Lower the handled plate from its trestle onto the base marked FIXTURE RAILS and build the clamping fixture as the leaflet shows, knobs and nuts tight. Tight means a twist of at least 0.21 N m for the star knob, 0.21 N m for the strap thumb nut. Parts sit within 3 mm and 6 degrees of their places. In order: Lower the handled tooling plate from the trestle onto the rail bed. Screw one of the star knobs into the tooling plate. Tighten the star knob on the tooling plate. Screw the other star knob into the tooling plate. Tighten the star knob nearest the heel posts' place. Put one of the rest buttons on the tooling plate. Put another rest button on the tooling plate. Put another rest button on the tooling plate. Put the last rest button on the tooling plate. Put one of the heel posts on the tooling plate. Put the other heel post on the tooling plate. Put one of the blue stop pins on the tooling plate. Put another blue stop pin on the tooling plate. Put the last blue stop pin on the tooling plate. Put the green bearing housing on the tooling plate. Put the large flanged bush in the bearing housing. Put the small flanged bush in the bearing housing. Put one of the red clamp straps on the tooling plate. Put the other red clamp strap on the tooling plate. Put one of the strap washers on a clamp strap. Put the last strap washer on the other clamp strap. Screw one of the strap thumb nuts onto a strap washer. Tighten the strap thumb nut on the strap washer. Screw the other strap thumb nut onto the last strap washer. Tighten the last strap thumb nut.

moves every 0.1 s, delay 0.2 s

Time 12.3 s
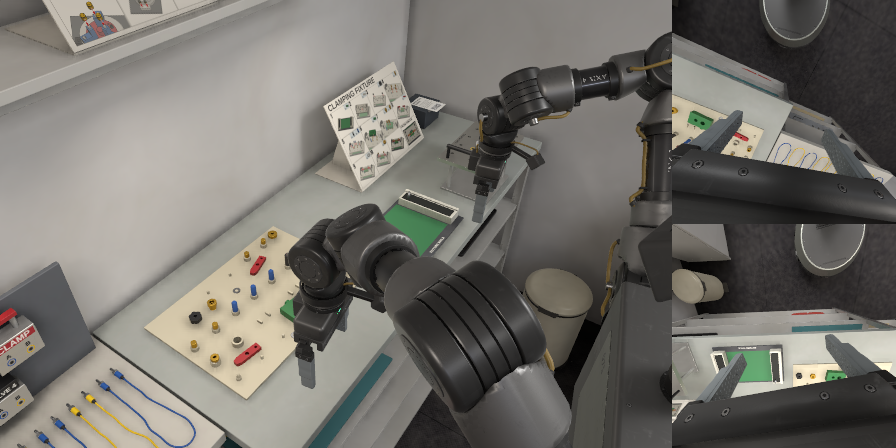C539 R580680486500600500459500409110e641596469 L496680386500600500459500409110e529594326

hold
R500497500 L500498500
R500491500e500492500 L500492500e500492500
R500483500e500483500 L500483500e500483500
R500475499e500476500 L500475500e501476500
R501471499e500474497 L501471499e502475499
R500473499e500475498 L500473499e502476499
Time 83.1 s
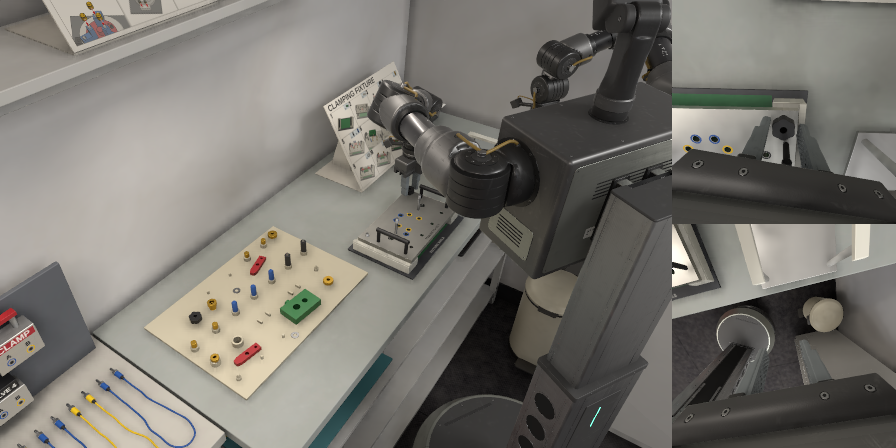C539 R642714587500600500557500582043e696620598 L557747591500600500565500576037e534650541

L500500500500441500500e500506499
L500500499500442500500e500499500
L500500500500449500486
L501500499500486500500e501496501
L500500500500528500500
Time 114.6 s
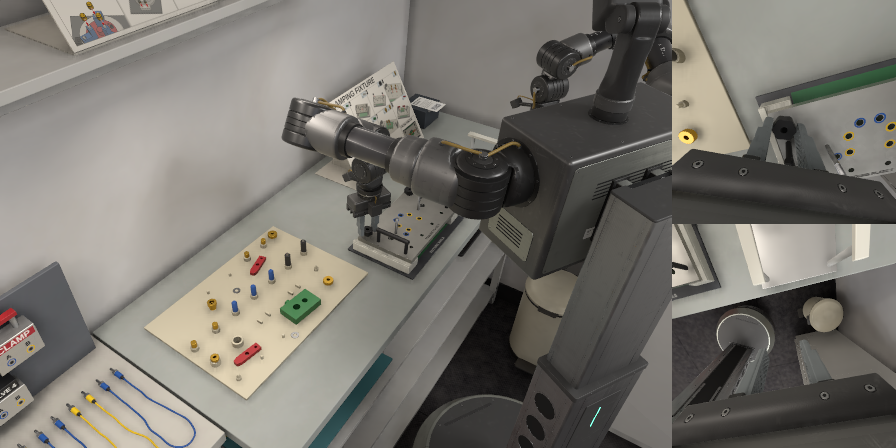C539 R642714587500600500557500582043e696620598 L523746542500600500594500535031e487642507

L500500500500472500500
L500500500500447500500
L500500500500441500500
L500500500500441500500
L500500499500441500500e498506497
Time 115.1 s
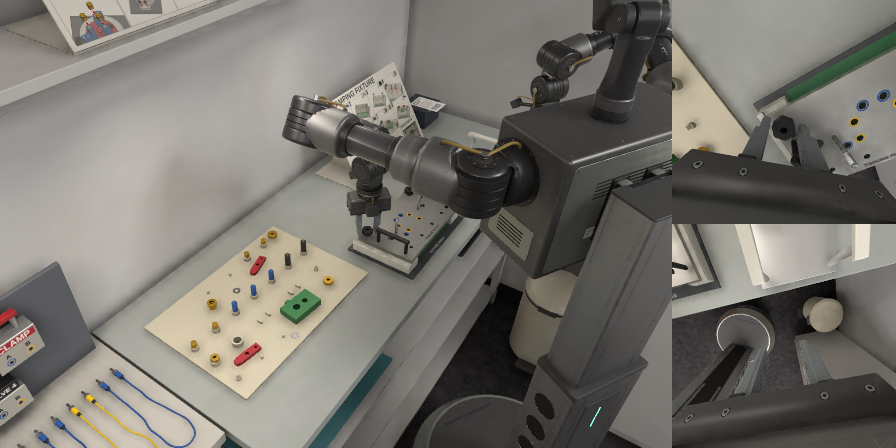C539 R642715587500600500557500582043e696620598 L523747542500600500595500531037e487642507

L500500500500441500500
L501500500500441500500
L500500500500441500500
L500500500500448500486e498505497
L499500500500486500500
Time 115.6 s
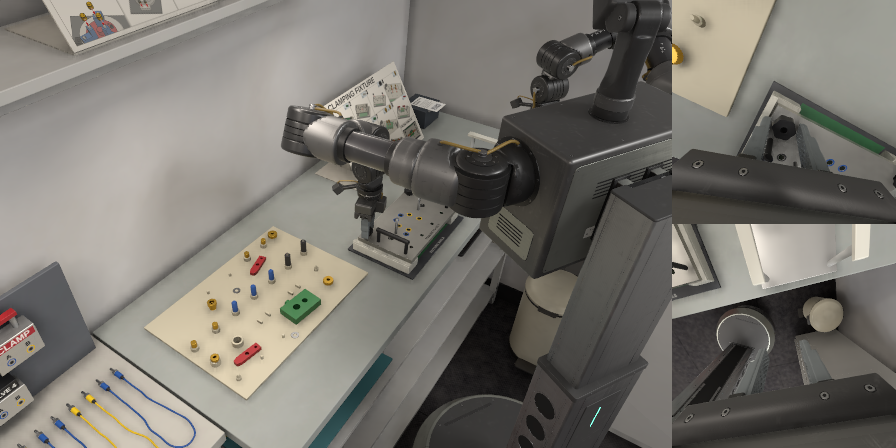C539 R642714587500600500557500582043e696620598 L523747542500600500524500597037e486646505

L500500500499528500500
L500500500499553500500
L500500500500559500500e503491505
L500500500500559500500
L500500500500559500500
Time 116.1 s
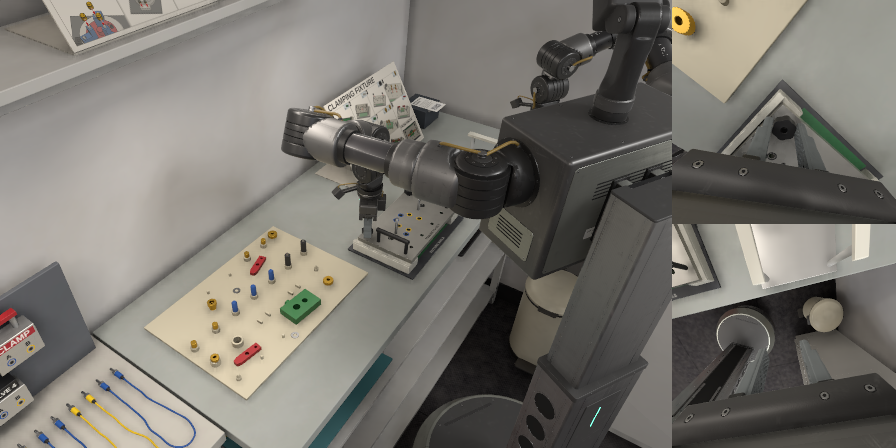C539 R642714587500600500557500582043e696620598 L523747542500600500519500598031e486647505

L500500500500559500500
L500500500500559500500e503491505
L500500500500559500500
L500500500500556500500
L500500500500536500500
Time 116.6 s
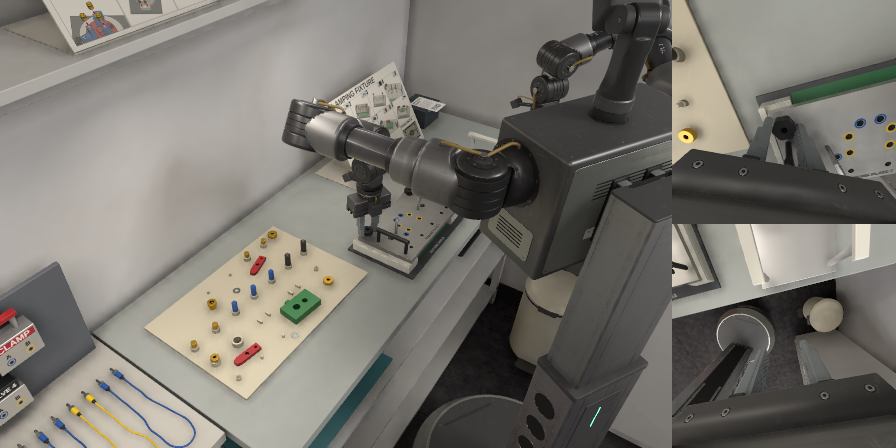C539 R642714587500600500557500582043e696620598 L523747542500600500593500536031e487643507

L500499500500515500500
hold
hold
L501499500500478500514
L501499500500455500506e498504498
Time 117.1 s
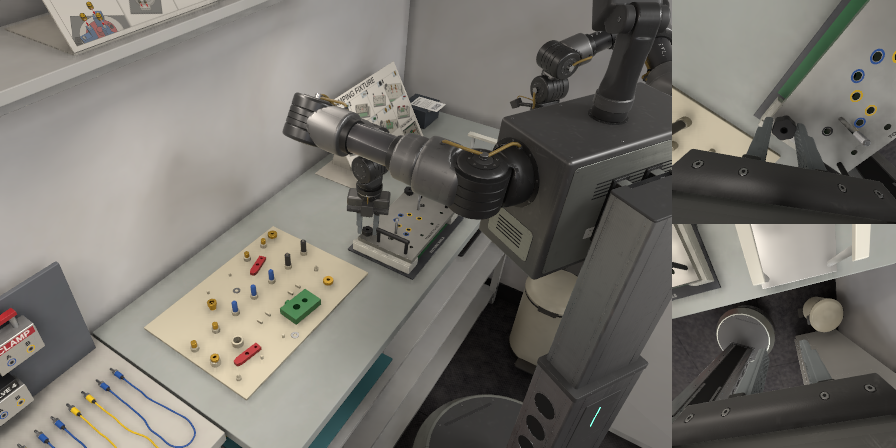C539 R642715587500600500557500582043e696620598 L522747542500600500599500484031e487641508

L500500500500442500500
L500500500500441500500
L500501499500441500500
L500500500500441500500e498506497
L500500500500442500500
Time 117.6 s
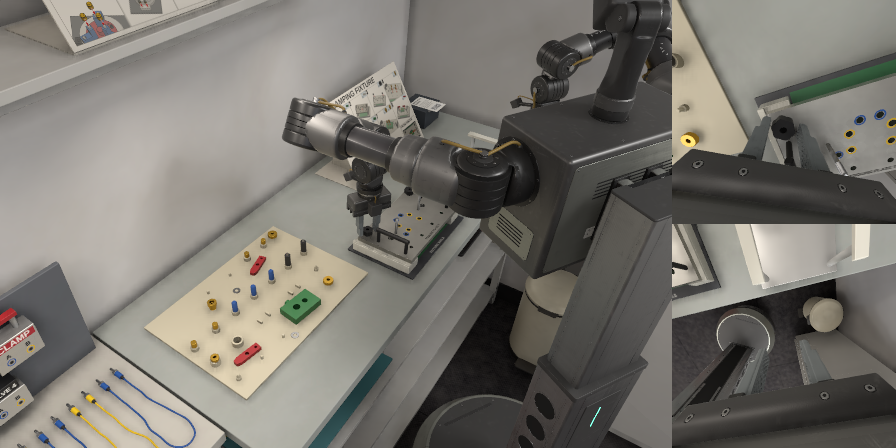C539 R642714587500600500557500582043e696620598 L523747542500600500587500550037e486643506

L500500500500442500500
L500500500500441500500
L499500500500448500486
L500500500500485500500e500500500
L500500500500528500500
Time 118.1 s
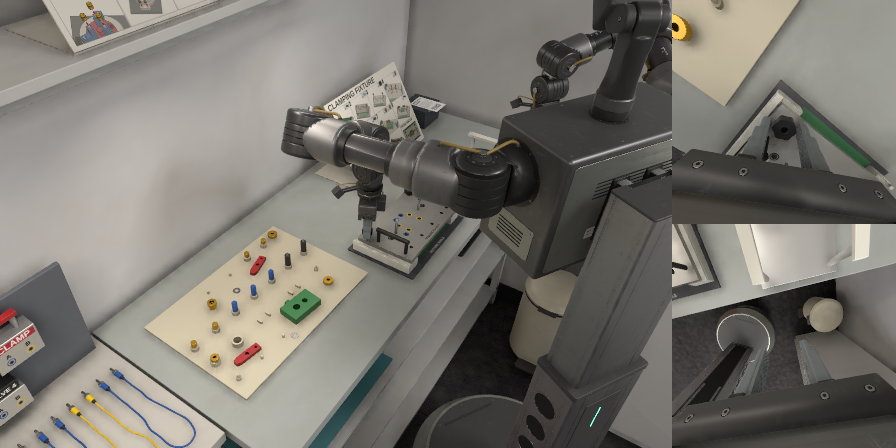C539 R642714587500600500557500582043e696620598 L523747542500600500504500600037e485647504

L501500500500553500500
L501500500500559501500e503492505
L501500500500560501500
L501500500500560500500
L501500500500559500500e503491505
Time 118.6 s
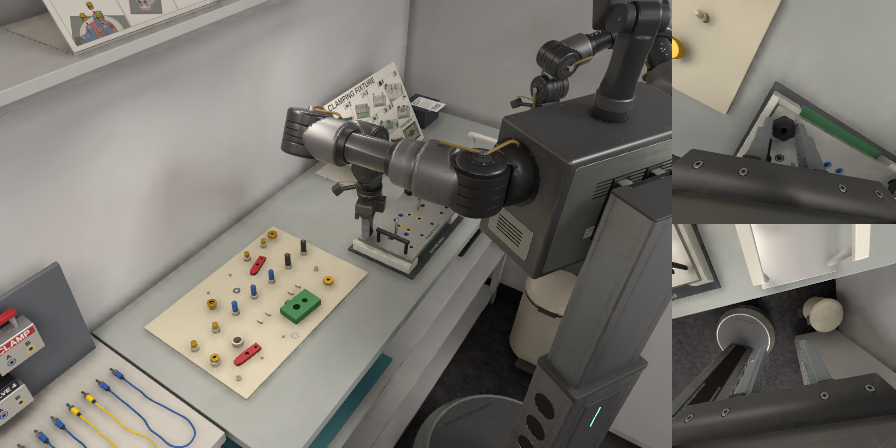C539 R642715587500600500557500582043e696620598 L522747542500600500538500592031e486646505

L501500499500559500500
L501500499500558500500
L501500499499551500514
L501500499500514500506
L500499500500473500500e499502500
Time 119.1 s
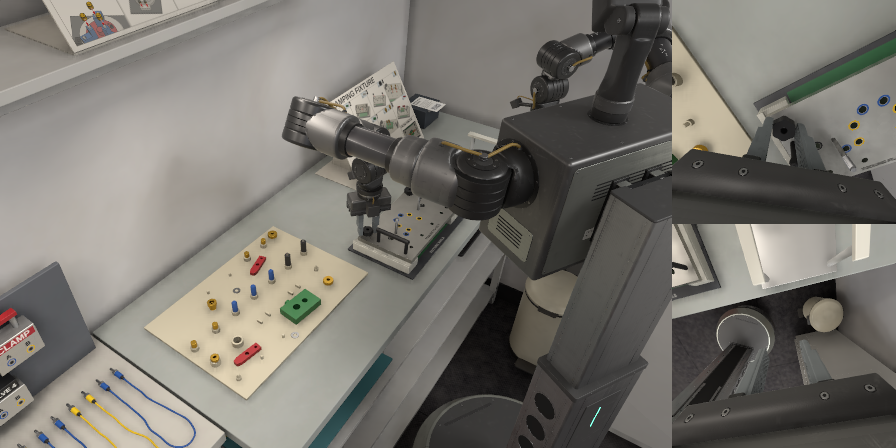C539 R642714587500600500557500582043e696620598 L522747542500600500599500516031e487642507

L500499500500447500500
L500499500500441500500
L500501499500441500500e498508497
L499500500500441500500
L500500500500441500500
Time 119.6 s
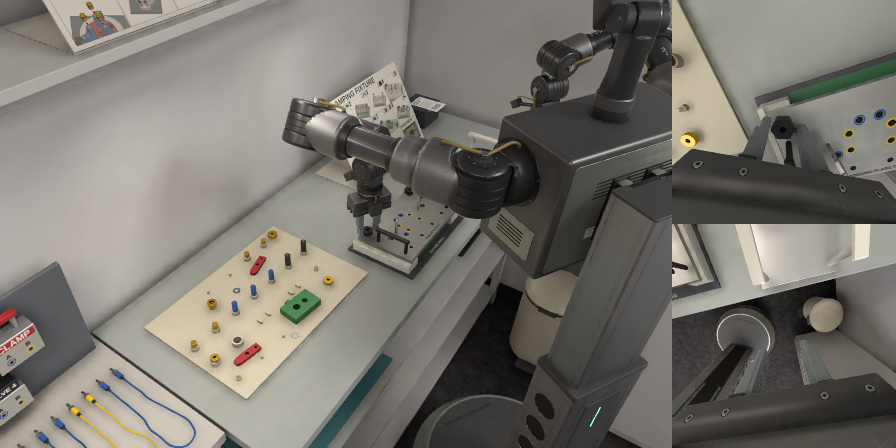C539 R642714587500600500557500582043e696620598 L523747542500600500587500550037e486644506

L500500500500441500500
L500500500500441500500e499506498
L500500500500448500486
L500500499500486500500
L500500500500528500500
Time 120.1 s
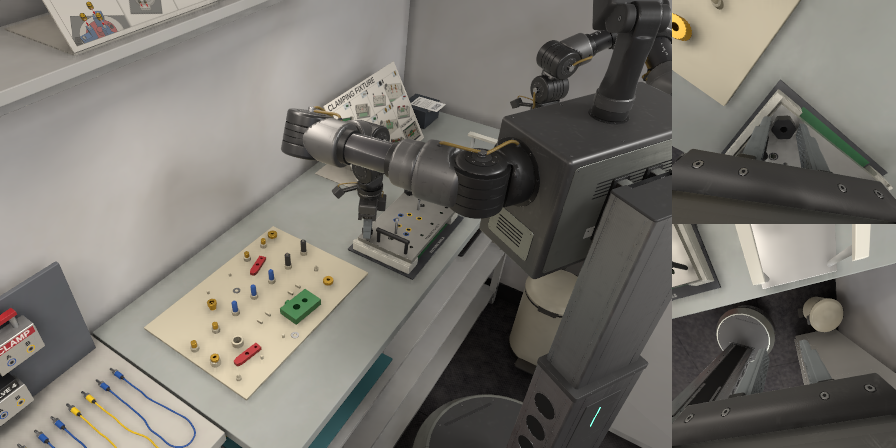C539 R642714587500600500557500582043e696620598 L523747542500600500504500600037e485647505

L500500500500553500500
L500500500500559500500e503491505
L500500500500560500500
L500500500500559500500
L500500500500559500500
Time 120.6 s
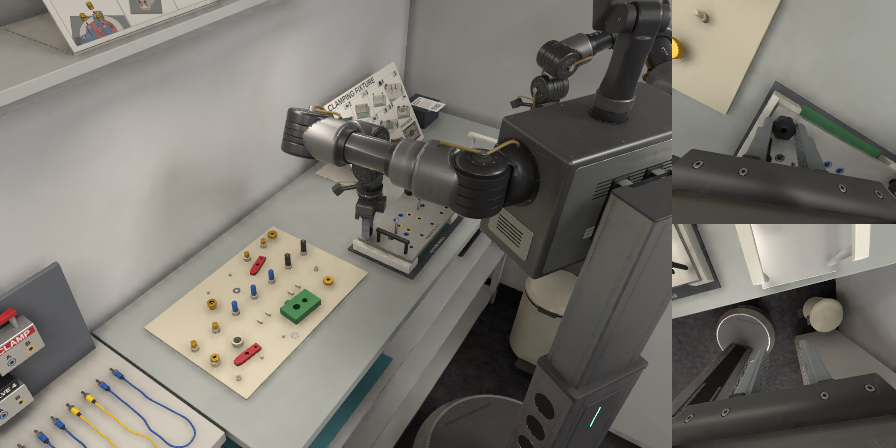C539 R642714587500600500557500582043e696620598 L523747542500600500538500592031e486646505

L500500500500559500500e503491506
L500500500500559501500
L500500500500551501515
L500500500500514500506
L500500500500473500500
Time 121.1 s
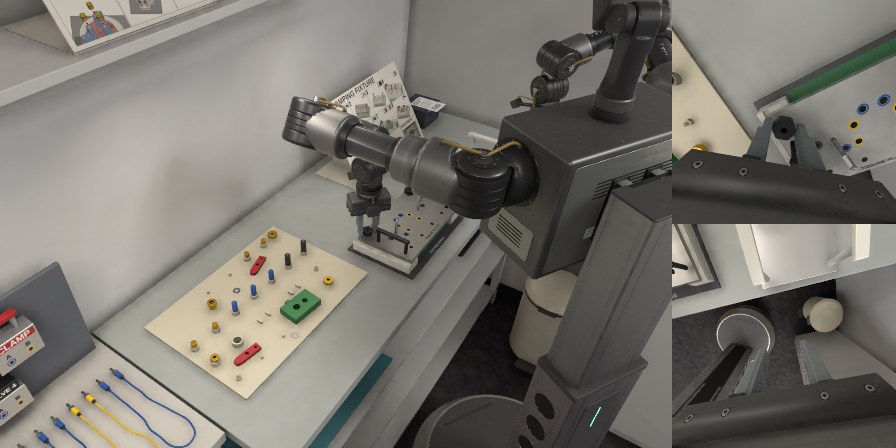C539 R642714587500600500557500582043e696620598 L522747542500600500599500516031e487642507

L500500500500447500500e498505498
L500500500500441500500
L500500499500441500500
L500499499500441500500
L500500500500441500500
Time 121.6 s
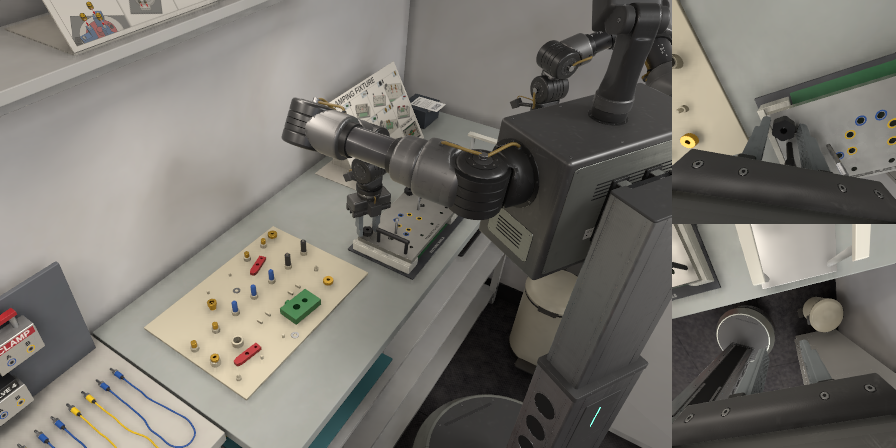C539 R642715587500600500557500582043e696620598 L523747542500600500587500550037e487643507

L500500500500441500500e500507499
L500500500499440500500
L500500501500448500486
L500501500500485500500
L500500500500528500500e501496502
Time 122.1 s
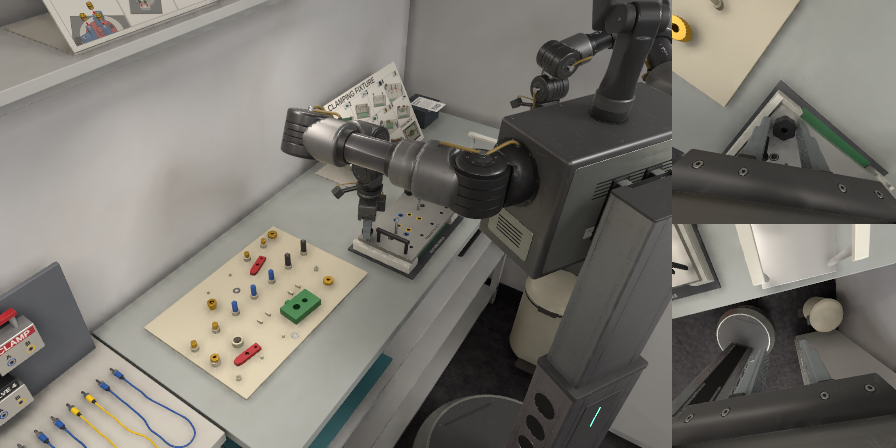C539 R642714587500600500557500582043e696620598 L523746542500600500504500600037e485647505

L500499499500553500500
L500500500500559500500e503491505
L500500500500559500500
L500500500500559500492
L500500500500559500500e504490506
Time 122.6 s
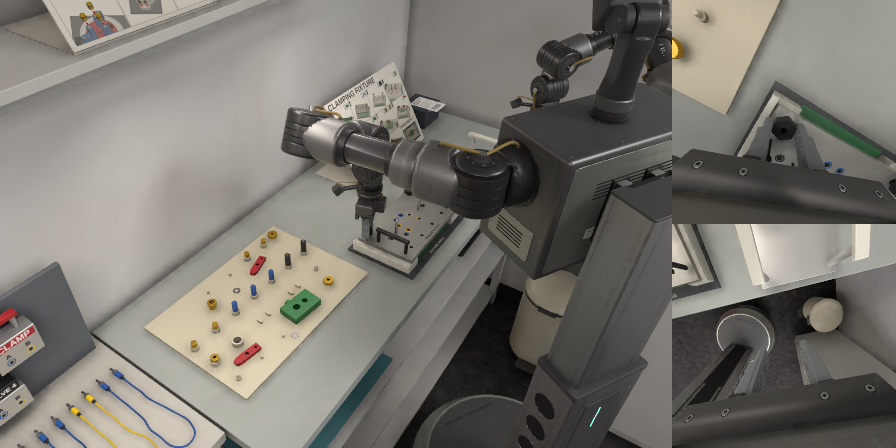C539 R642714587500600500557500582043e696620598 L523747542500600500538500592031e486646505

L500500500500560500500
L500500500500560500500
L500500500500551500515
L500500500500514500506
L500499500500472500500
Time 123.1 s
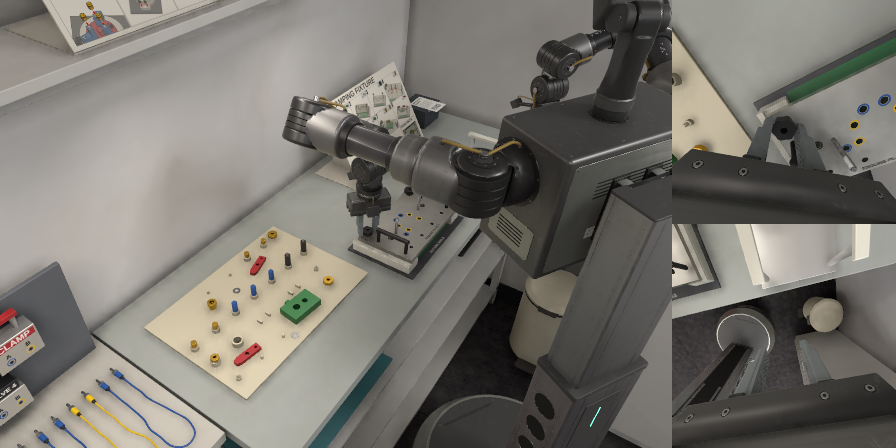C539 R642714587500600500557500582043e696620598 L522747542500600500599500516031e487642507

Re501500500 L500499500500447501500e498506497
L500500500500441501500
L500500500500441500500
L500500500500441500500e498506497
L500500500500440500500
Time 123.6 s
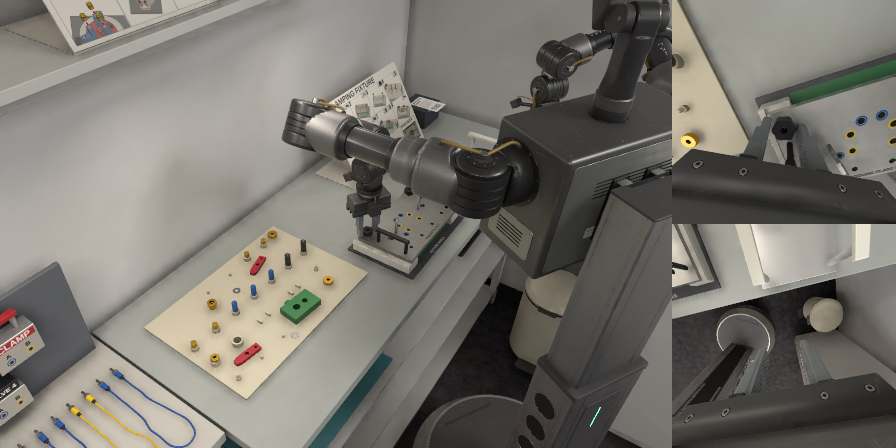C539 R642714587500600500557500582043e696620598 L522747542500600500587500550037e487644507

L501500500500441500500
L501500499500441500500
L500500500500445500500
L500500499500463500500e499503498
hold
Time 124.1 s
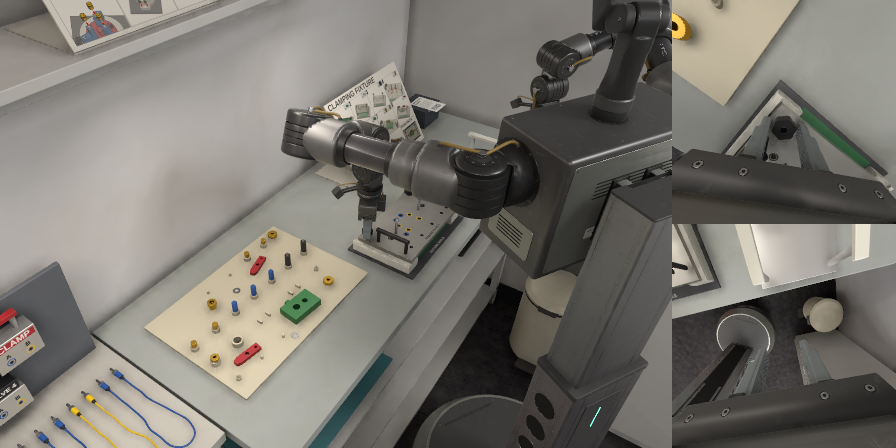C539 R642714587500600500557500582043e696620598 L523747542500600500504500600037e485648504

L500500500
hold
hold
L500500500500522500486
L500500500500545500500
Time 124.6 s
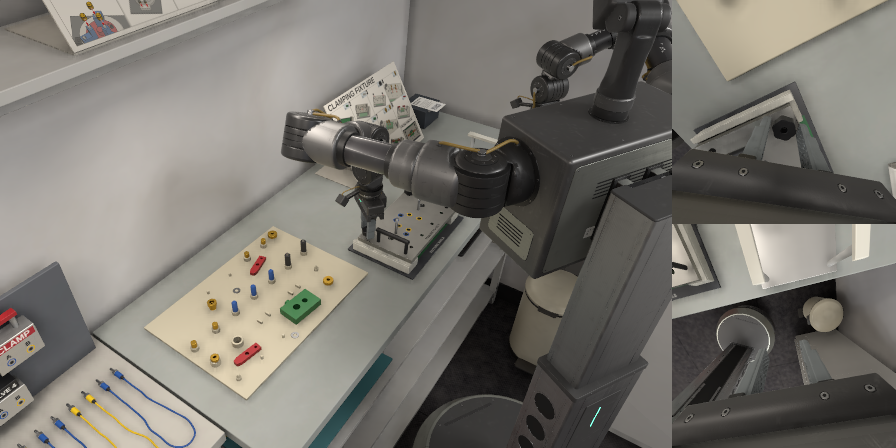C539 R642715587500600500557500582043e696620598 L523747542500600500471500596037e485649504

L500499500500558500500
L500499500500559500500e502490504
L500499500500560500500
L500499500500559501500
Re500499500 L500499500500559501500e503490505
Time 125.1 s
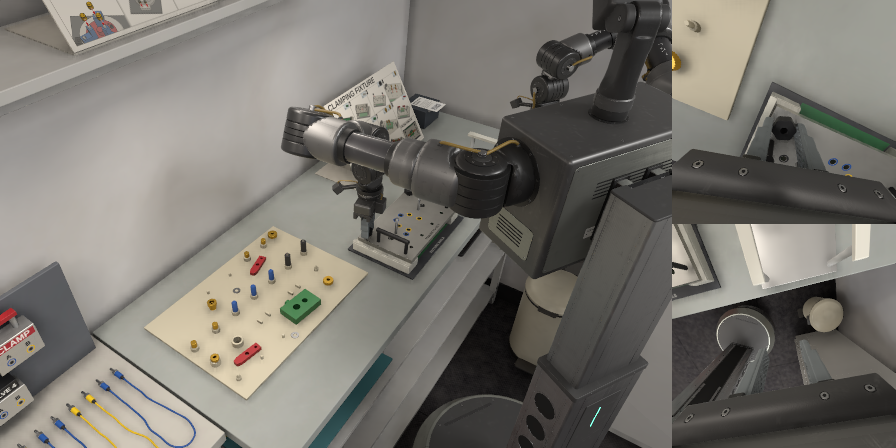C539 R642715587500600500557500582043e696620598 L523747542500600500548500588031e486647505

L500499500500559500500
L500499500500560500500
L500499500500552500515
L500499500500515500506e501495502
L501499500500472500500
